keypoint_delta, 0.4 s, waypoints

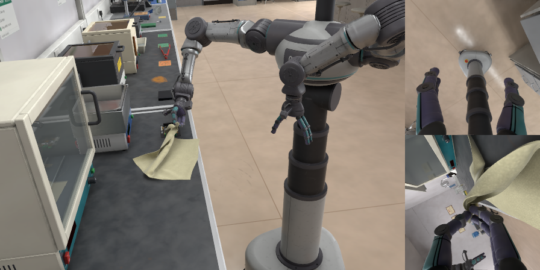R -111 488 1007, -12 28 -95, 34 91 22, 0, tips 0 -7 96, 8 1 97, -8 1 96. L 206 442 816, 0 100 0, -78 0 62, 83, tips 0 50 96, 8 -49 97, -8 -49 97. Camera 569, -3 47 88, 100 6 0

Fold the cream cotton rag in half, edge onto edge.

R504509502503486497500487496t500511494i500491495m500493496 L500500500
